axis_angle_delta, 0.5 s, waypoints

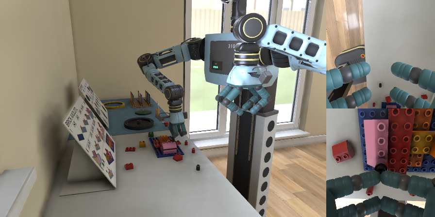R 291 -110 68, -4 9 -100, -35 -93 -7, 0, tips 19 -7 109, 19 7 108, -19 6 108, -19 -6 108. L 422 339 318, 0 1 -100, 94 -34 0, 22, tips 19 19 109, 19 -19 109, -19 -19 109, -19 19 109. Base. Camera 941 733 511, -54 -80 -27, -83 56 -1

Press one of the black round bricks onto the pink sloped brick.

right position: -0.1 0.1 -1.1; gripper: 0.0; thumb: 0.0 0.4 -0.2; index: 0.0 -0.6 -0.4; middle: 0.0 -0.6 -0.4; ring: 0.0 0.6 -0.4
left position: 0.0 0.0 0.0; gripper: 2.2; thumb: 0.0 0.0 0.0; index: 0.0 0.0 0.0; middle: 0.0 0.0 0.0; ring: 0.0 0.0 0.0
base: 0.0 0.0 0.0
